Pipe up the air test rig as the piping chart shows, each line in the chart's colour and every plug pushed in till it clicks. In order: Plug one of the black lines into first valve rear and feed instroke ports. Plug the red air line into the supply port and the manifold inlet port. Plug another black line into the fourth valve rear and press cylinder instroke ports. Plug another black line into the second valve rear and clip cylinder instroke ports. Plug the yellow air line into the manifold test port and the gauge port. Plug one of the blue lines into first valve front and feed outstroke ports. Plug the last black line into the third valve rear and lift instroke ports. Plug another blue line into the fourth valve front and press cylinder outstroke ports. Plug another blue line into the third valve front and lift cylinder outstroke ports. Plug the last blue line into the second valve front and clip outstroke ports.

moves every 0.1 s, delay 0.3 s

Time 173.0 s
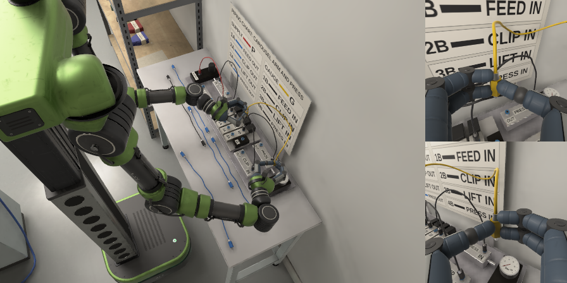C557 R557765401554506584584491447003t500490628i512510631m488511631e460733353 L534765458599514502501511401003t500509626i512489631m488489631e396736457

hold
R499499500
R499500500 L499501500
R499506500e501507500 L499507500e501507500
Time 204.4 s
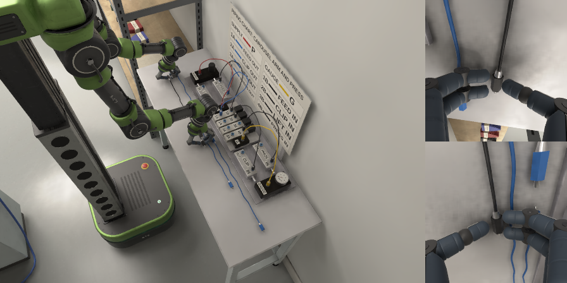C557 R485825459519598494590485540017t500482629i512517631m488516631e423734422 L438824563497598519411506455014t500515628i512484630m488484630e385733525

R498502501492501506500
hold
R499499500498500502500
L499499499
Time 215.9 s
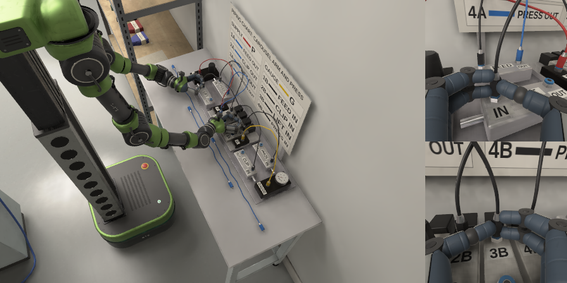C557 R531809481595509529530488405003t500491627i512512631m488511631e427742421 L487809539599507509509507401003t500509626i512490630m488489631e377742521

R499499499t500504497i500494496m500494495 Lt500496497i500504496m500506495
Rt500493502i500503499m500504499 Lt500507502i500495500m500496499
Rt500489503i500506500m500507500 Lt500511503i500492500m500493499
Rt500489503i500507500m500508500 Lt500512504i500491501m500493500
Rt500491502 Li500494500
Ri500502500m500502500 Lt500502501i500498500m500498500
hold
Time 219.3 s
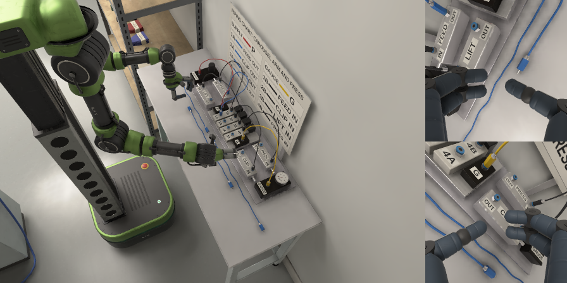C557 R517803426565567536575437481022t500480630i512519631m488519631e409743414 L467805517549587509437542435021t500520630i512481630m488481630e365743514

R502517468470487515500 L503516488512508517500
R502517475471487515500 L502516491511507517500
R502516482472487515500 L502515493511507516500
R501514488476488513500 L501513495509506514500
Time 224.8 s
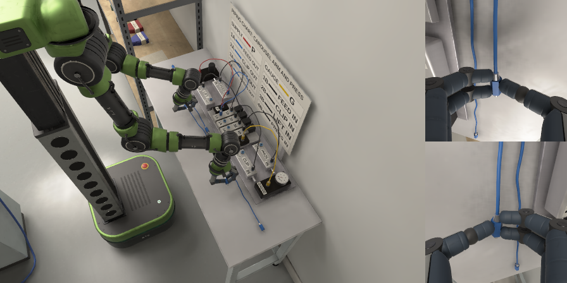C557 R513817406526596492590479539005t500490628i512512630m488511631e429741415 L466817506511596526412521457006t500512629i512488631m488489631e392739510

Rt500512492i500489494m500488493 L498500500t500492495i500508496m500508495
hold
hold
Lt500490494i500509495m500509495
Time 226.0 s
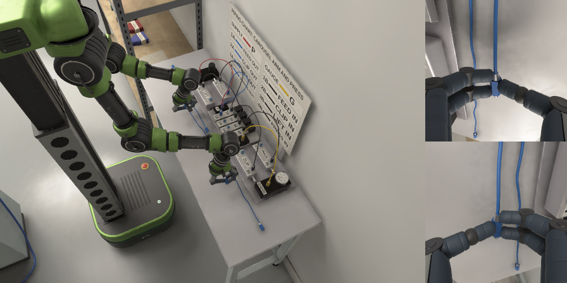C557 R513816406527596493590478538004t500491626i512512631m488511631e429741414 L466816506512596525413522457004t500510627i512489631m488489631e391739510

R510465512529508490500 L514465488483495483500
R514461517531508490500 L521461483481494481500t500488492i500513492m500513492
R519459522532508490500 L527459478480494480500
R524458527533508490500 L532458474480494480500t500487491i500514491m500514491
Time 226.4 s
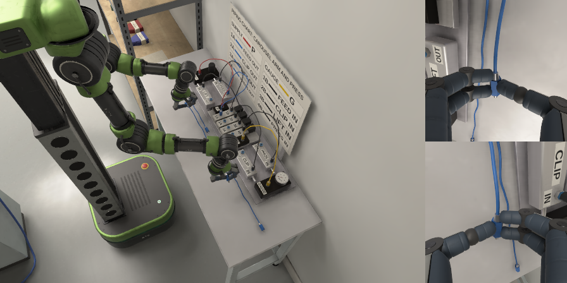C557 R515808408535593513590463525004t500491626i512512631m488512631e425742413 L468808503524596513418527450003t500509626i512488631m488489631e384741512

R527457531533508491500 L538457470480494479500
R530457534533508492500 L542457466480494479500
R532458537533507493500 L545457464479494479500t500486490i500515490m500515490
R534459539533507495500 L547458462479494478500
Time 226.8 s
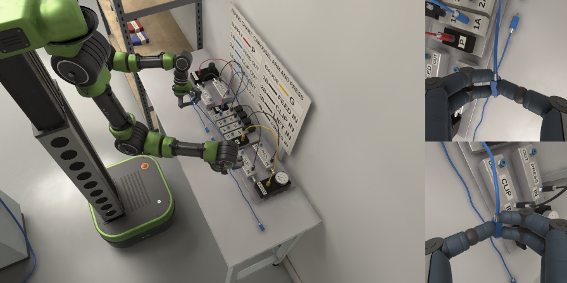C557 R523795417547579540586449501004t500491626i512512631m488512631e427742411 L479795495544589495428532438003t500509626i512489631m488489631e380742513

R535460541533507496500 L549460461478494478500
R536462542533508497500 L549462461478494477500
R536464542533508499500 L550465462477493477500
R535467541533509500500 L548467464477493476500
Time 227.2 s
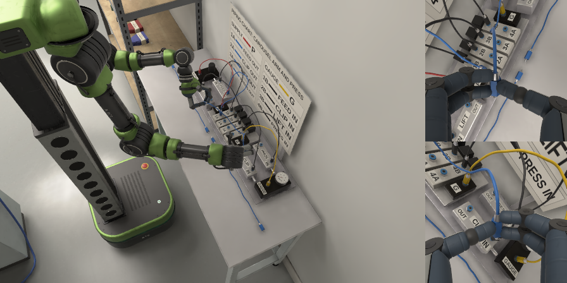C557 R534781430555558560582448475004t500491626i512512631m488512631e433741410 L495781483564574480440532426003t500509626i512488631m488489631e383741513

R533471538533509502500 L546471467476493475500
R529476534532510503500 L540477473476493475500
R525481528531510504500 L533483481477493476500
R518488521527510503500 L524489488480494479500
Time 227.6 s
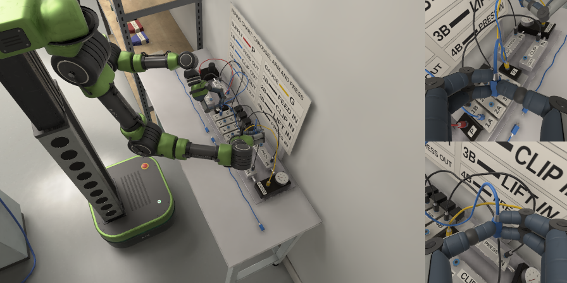C557 R546770443562533571578461451004t500491626i512512631m488512631e440739409 L511770470582549470454525415003t500509626i512488631m488489631e387740511

R512492514521508503500 L516493494484495484500
R506496508514506502500 L509496498490496489500
L503499500494498494500
R500499503
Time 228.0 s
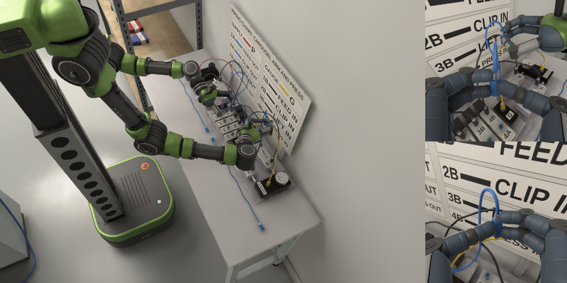C557 R553765450568514572573482434004t500491626i512512631m488512631e443737410 L521765465592521467464514408003t500509626i512488631m488489631e391739510

hold
L499499500500500499500
hold
hold
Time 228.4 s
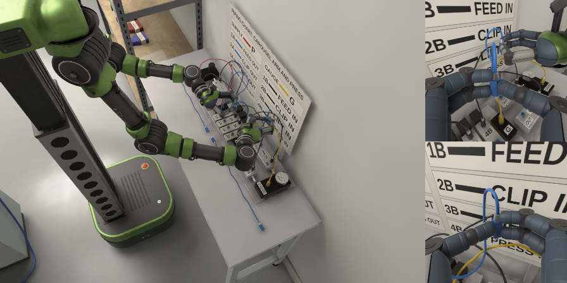C557 R554764451570510571571488431004t500491626i512512631m488512631e444737410 L522764464594514468467511406003t500509626i512489631m488489631e391739510

hold
hold
hold
R498498501
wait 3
R498499500 L498500501
R498503500e501504500 L498503501e501504500
R498510500e501511500 L498511501e501511500
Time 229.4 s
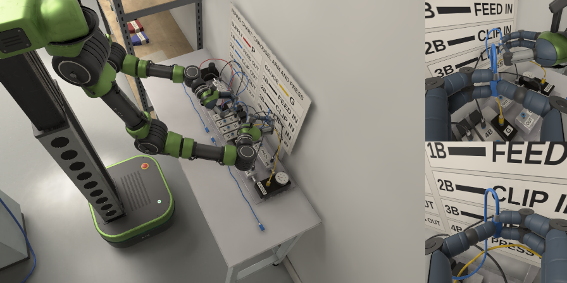C557 R554764452570510571571488431004t500491626i512512631m488512631e443737410 L523764464594514468467511406003t500509626i512489631m488489631e391739510

R498520501e502519500 L498520500e501519500
R499528501e503524500 L499528500e502524500
R499531501e503526500 L499531500e503527500
R499531500e503527500 L499531501e502527500
R499528500e502527500 L499529501e502527500
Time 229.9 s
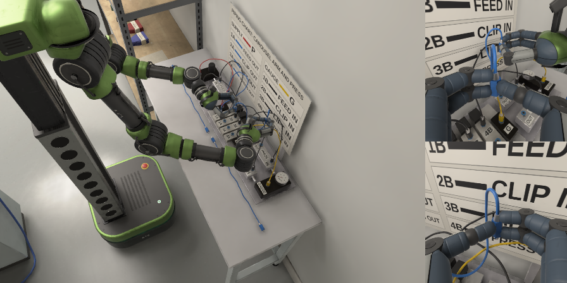C557 R554768452570510571571488431004t500491626i512512631m488512631e443742410 L522769464594514468467511406003t500509626i512489631m488489631e391744510

R498526500e501527500 L499526501e501527500
R498525501e501527500 L498525500e501527500
R498526501e501527500 L498525500e501527500
R499527501e502527500 L498527500e501527500
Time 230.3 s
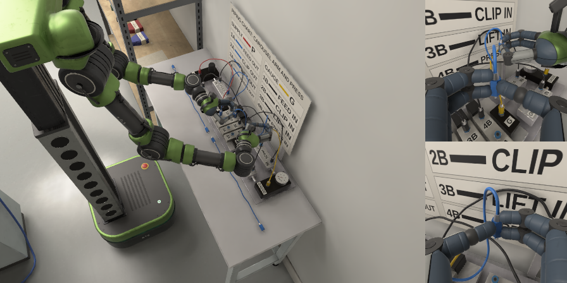C557 R554779452570510571571488431004t500491626i512512631m488512631e444751410 L522779464594514468467511406003t500509626i512489631m488489631e392752510

R499524500e501527500 L499524501e501528500
R499517500e500525500 L499517501e500525500
hold
hold
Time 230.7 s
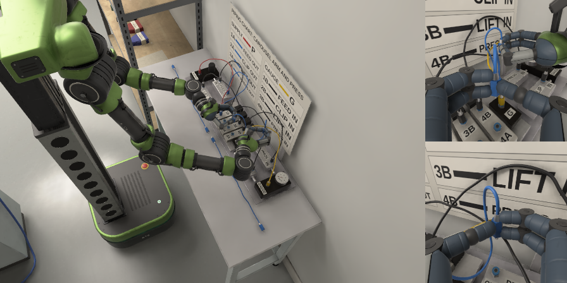C557 R554787452570510571571488431004t500491626i512512631m488512631e444760410 L522787464594514468467511406003t500509626i512489631m488489631e392761510

hold
hold
hold
R499499501
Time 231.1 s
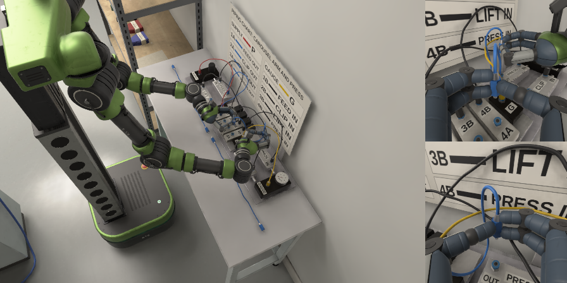C557 R554791452570510571571488431004t500491626i512512631m488512631e443764410 L522790465594514468467511406003t500509626i512489631m488489631e391765510

R499500501 L499500500
R499505501 L499506500499500499500
R499513500 L498514500499500497500
R499522500501500499500 L498524500499500496500
R499529499 L498530500498501495500
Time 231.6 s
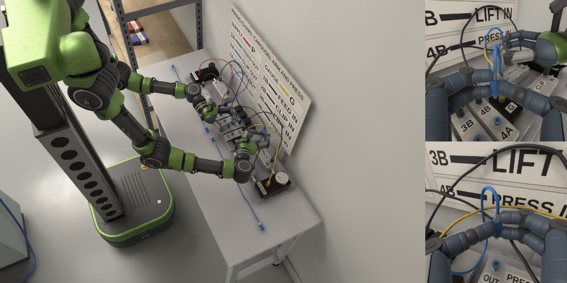C557 R554791452570510571571488431004t500491626i512512631m488512631e444764410 L522791464594514468467511406003t500509626i512489631m488489631e392765510

R499531500 L499531500
R499529500501500500500 L499529500
R499524500 L498524500500500499500
R498518500 L498519501
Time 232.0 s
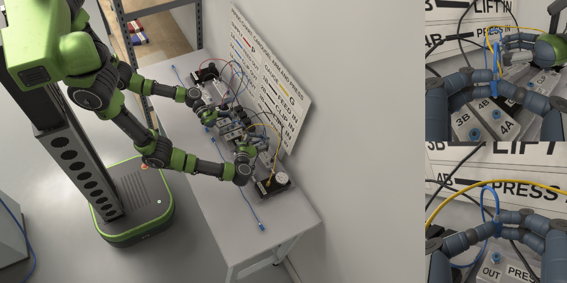C557 R554799452570509571571488431004t500491626i512512631m488512631e447762410 L522799464594509467466511406003t500509626i512489631m488489631e394764510

R498515500 L498516501
R498513500 L498514501
R499511500 L499512501
R499511500 L498511502
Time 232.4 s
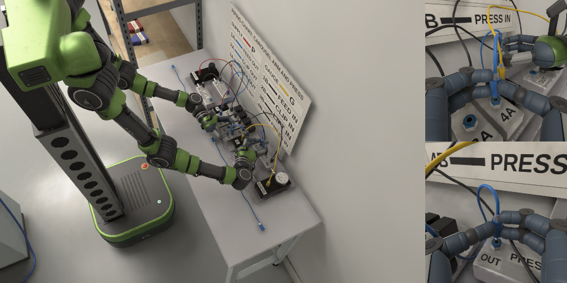C557 R554806451570508571571488431004t500491626i512512631m488512631e451761409 L522807464594508467466511406003t500509626i512488631m488489631e398763509

R499510500 L498510502
hold
hold
hold
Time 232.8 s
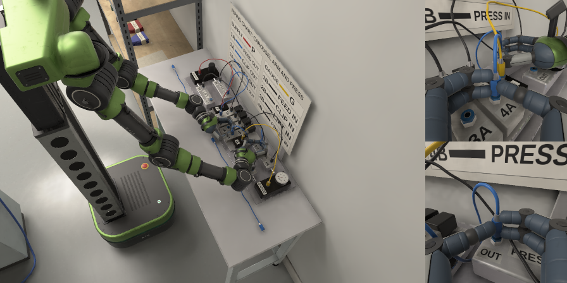C557 R554808451570507571571488431004t500491626i512512630m488512631e453759409 L522808464594507467467512406003t500509626i512488631m488489631e400762509

hold
R498501500 L499502501
R498498500 L499499500
L499498500
hold
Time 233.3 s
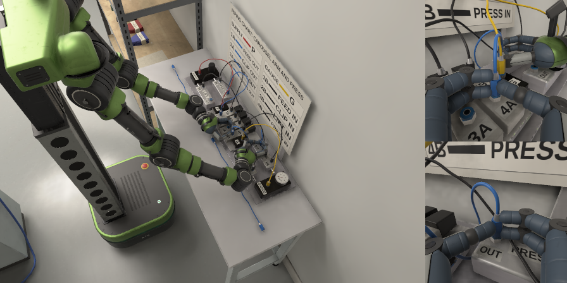C557 R554809451570508571571488431004t500491626i512512631m488512631e454759409 L522809464594507467466511406003t500509626i512488631m488489631e400762509

hold
hold
Rt500514491i500486492m500485491 Li500515491m500515491
Rt500509494i500491494m500490493 Lt500491494i500510493m500510493
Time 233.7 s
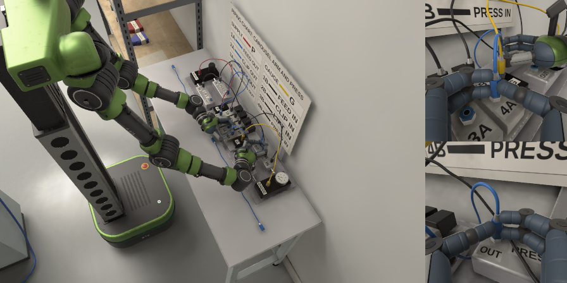C557 R554809451570509571571488431004t500491626i512512630m488512631e452760409 L522809464594508467467511406003t500509626i512488631m488489631e399763509

Rt500498500i500499498m500499497 Lt500502500i500501497m500501497
Rt500490503i500505500m500506499 Lt500510503i500494499m500494499
Rt500489504i500506500m500507500 Lt500511504i500493500m500493500
R499499501t500489504i500507500m500507500 Lt500511504i500492501m500492501
Rt500495502i500504501m500506501 Lt500505502i500496501m500496501
Rt500499500i500501500m500504500 Lt500501500i500499500m500499500
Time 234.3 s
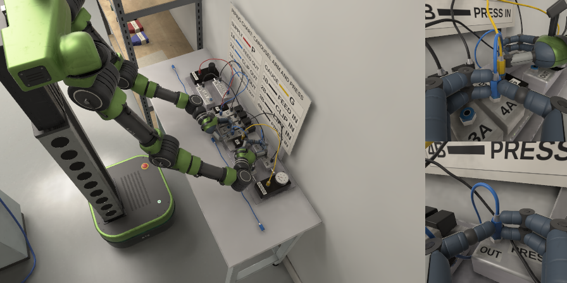C557 R554809451570508571571488431010t500487627i512514630m488514630e452760409 L522809464594508467467511406010t500513627i512486630m488486630e399763509

hold
hold
L498500500
R499498500 L498499500
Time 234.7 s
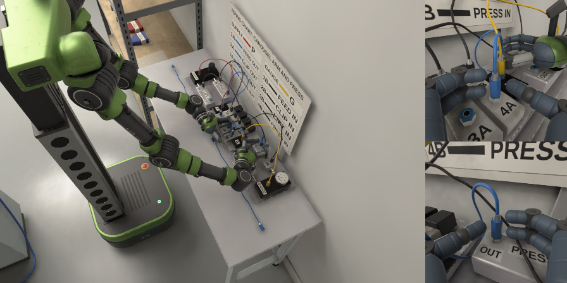C557 R554809451570508571571488431023t500480629i512519631m488521630e452760409 L522809464594508467467511406022t500520630i512481631m488481631e399762509

R499496500m500499500 L498498501
R498490500 L495494502
R498484500m500498501 L491490503
R497476500 L484487505
R497471499 L479484507
R497472499m500499500 L478486508
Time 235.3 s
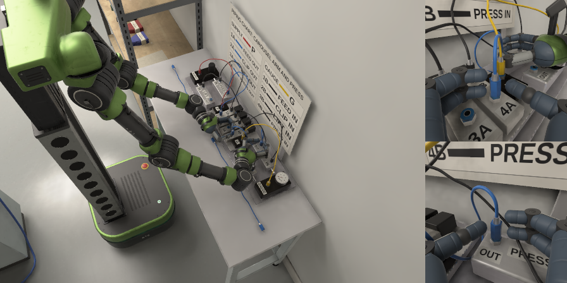C557 R554807451570509571571488431022t500480629i512519631m488520630e451761409 L521808464594508467466511406022t500520630i512481631m488481631e397763509

R497478499 L480488507
R498486500
L493496502
hold
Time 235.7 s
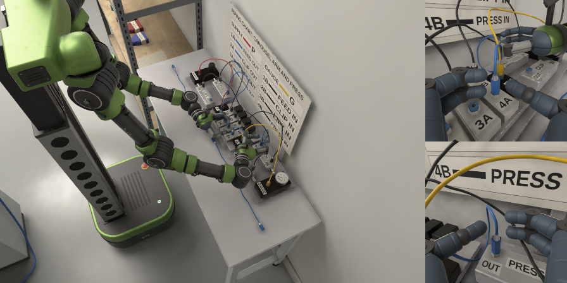C557 R554798451570509571571488431022t500480629i512519631m488519631e446763410 L515803466594509467467511406022t500520630i512481631m488481631e388766511

hold
hold
hold
hold
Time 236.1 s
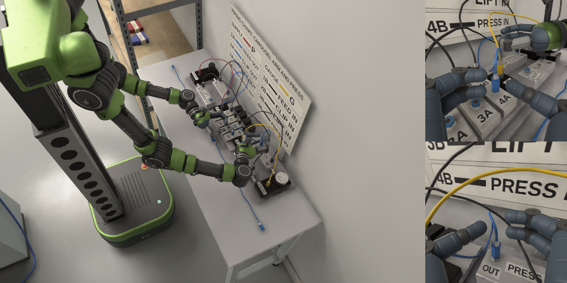C557 R554797451570508571571488431022t500480629i512519631m488519631e445763410 L514803467594508467467511406022t500520630i512481631m488481631e386767511

R499495500e501496500 L499495501e501496500
R499488500e501489500 L499489501e501489500
R499479500e501481500 L499480501e501481500
R498471500e500476500 L498472500e499476500
R498467500e499473500 L498467500e499473500
R498467501e500472500 L498467500e499472500
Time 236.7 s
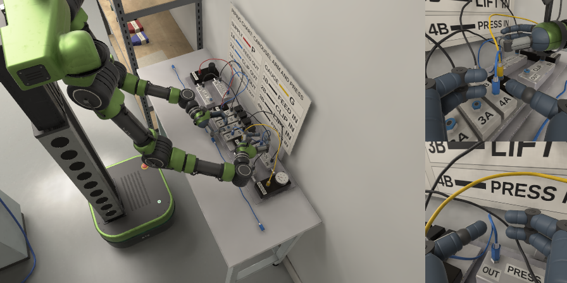C557 R554794451570508571571489431022t500480629i512519631m488519631e445761410 L514800467594508467467511406022t500520630i512481631m488481631e386764511

R499469501e501471500 L499469501e500471500
R499470501e501471500 L499470501e501471500
R499471500e501471500 L499471501e501471500
R499471500e501471500 L499471500e501471500
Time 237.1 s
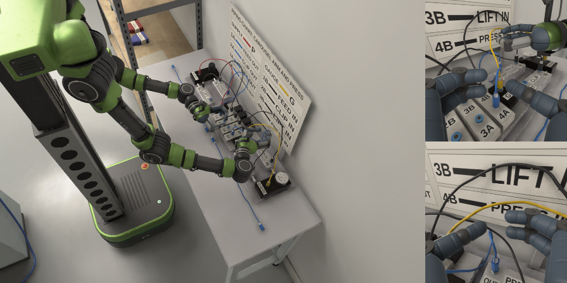C557 R553784451570508571571488431022t500480629i512519631m488519631e445752410 L514790467594508467467511406022t500520630i512481631m488481631e385756511

R498470500e501471500 L499471500e501472500
R498471501e501471500 L498472500e501472500
R499473501e502471500 L498473500e502471500
R499478501e504470500 L498478501e503471500
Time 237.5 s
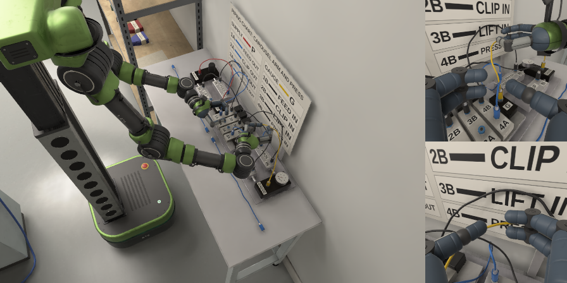C557 R554774451570508571571488431022t500480629i512519631m488519631e445743410 L514779467594508467467511406022t500520630i512481631m488481631e385747511

R499485500e504478500 L499485501e503479500
hold
hold
hold
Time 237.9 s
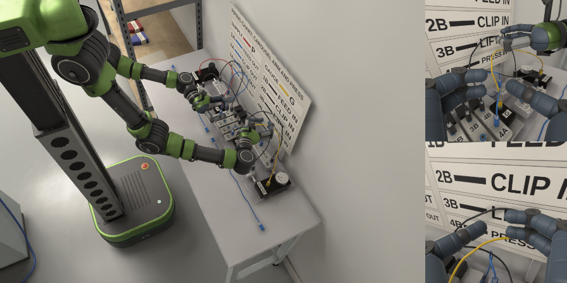C557 R554768451570508571571488431022t500480629i512519631m488519631e445734410 L514773467594508467467511406022t500520630i512481631m488481631e386738511

hold
hold
R491500500498499498500 L490500504503500500500
R482502499495498497500 L481501509506501501500
R469506500490496495500 L467505520511501502500
